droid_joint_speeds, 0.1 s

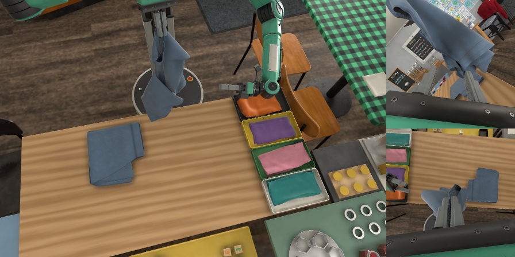R joints 105 29 -78 118 85 -101 -106, 517 -67 661, 42 -1 -91, 20 -97 10, 4. L joints 35 36 -48 68 145 -86 20, 562 166 330, -26 -96 5, -54 10 -84, 50. Torso joints 920. Base. Camera 1132 -151 1293, -39 13 -91, 26 97 3

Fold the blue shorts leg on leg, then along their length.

[-0.04, -0.03, -0.05, 0.06, -0.08, 0.03, -0.07, 0.99, -0.05, -0.02, 0.01, -0.04, 0.04, 0.02, 0.57, 0.54, 0.032, 0.000, 0.000, 0.00]
